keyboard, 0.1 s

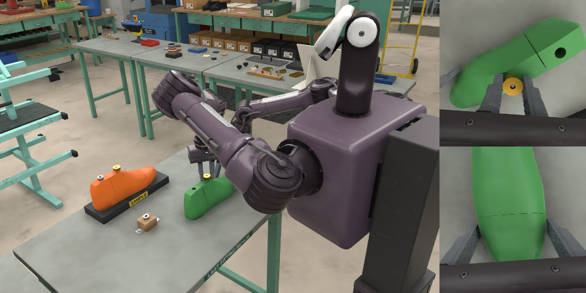R -13 797 1162, -30 86 -40, -80 0 60, 88. L -77 706 1072, 0 100 0, -97 0 -23, 24. Base. Camera 820, -2 48 88, 100 5 0

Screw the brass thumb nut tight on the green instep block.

R> x4 L> e12 x24
